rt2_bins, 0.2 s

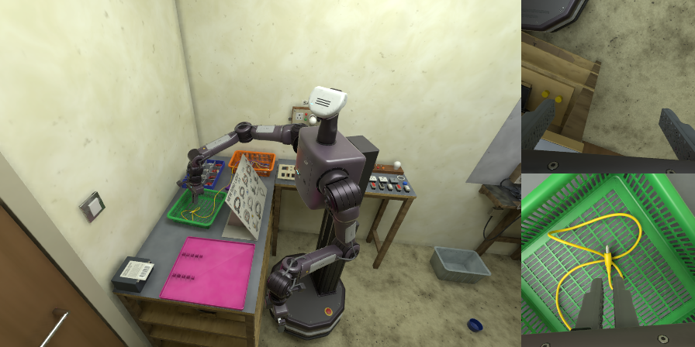R 645 -281 883, 16 10 -98, 53 -85 0, 10. L 324 370 840, 0 0 -100, 0 100 0, 110. Base. Camera 469 775 1818, -16 -79 -59, -98 19 0

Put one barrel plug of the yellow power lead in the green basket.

0 128 128 109 128 128 130 232 128 127 128 128 128 128 0 128 128 128
